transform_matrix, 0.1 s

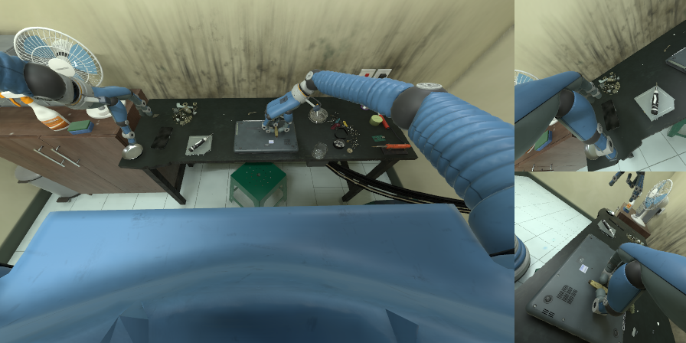R 772 -119 779, 0 0 -100, -1 100 0, 4, tips 29 53 176, 32 96 179, 11 70 120, -19 64 107. L 651 501 956, 0 0 -100, -100 0 0, 146, tips 26 11 198, 42 -161 200, 11 -161 200, -18 -64 106. Camera 90 2 1486, 51 -1 -86, -2 -100 0
right matrix: -1.000 -0.006 -0.002 0.772 -0.006 1.000 0.000 -0.119 0.002 0.001 -1.000 0.779; gripper: 0.004; thumb: 0.029 0.053 0.176; index: 0.032 0.096 0.179; middle: 0.011 0.070 0.120; ring: -0.019 0.064 0.107
left matrix: -0.003 -1.000 -0.003 0.651 -1.000 0.003 -0.004 0.501 0.004 0.003 -1.000 0.956; gripper: 0.146; thumb: 0.026 0.011 0.198; index: 0.042 -0.161 0.200; middle: 0.011 -0.161 0.200; ring: -0.018 -0.064 0.106

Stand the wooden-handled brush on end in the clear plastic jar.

right matrix: -1.000 -0.006 0.000 0.772 -0.006 1.000 -0.002 -0.120 0.000 -0.002 -1.000 0.778; gripper: 0.002; thumb: 0.029 0.052 0.176; index: 0.032 0.094 0.179
left matrix: -0.003 -1.000 -0.003 0.652 -1.000 0.003 -0.004 0.501 0.004 0.003 -1.000 0.955; thumb: 0.026 0.010 0.198
